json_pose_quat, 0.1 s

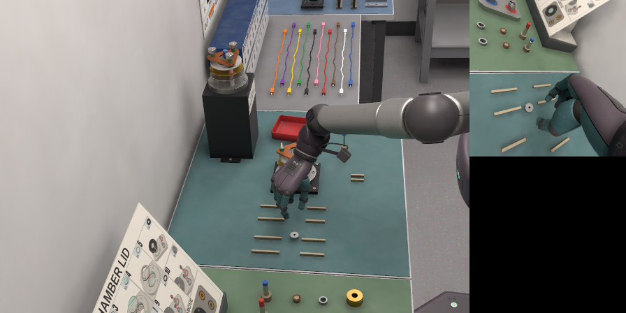R 539 167 83, 0 0 -100, 62 79 0, 20, tips 15 22 125, 15 71 126, 7 44 74, -10 40 66, -21 39 60. Base. Camera 308 1378 1180, 23 -77 -60, -97 -23 -8
{"arm": {"position": [0.539, 0.167, 0.083], "rotation": [0.001, -0.327, -0.945, -0.001], "gripper": 0.020, "thumb": [0.015, 0.022, 0.125], "index": [0.015, 0.071, 0.126], "middle": [0.007, 0.044, 0.074], "ring": [-0.010, 0.040, 0.066], "little": [-0.021, 0.039, 0.060]}, "base": [0.000, 0.000, 0.000]}

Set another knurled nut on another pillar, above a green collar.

{"arm": {"position": [0.538, 0.181, 0.056], "rotation": [0.000, -0.327, -0.945, -0.002], "index": [0.015, 0.072, 0.126], "little": [-0.021, 0.039, 0.059]}}
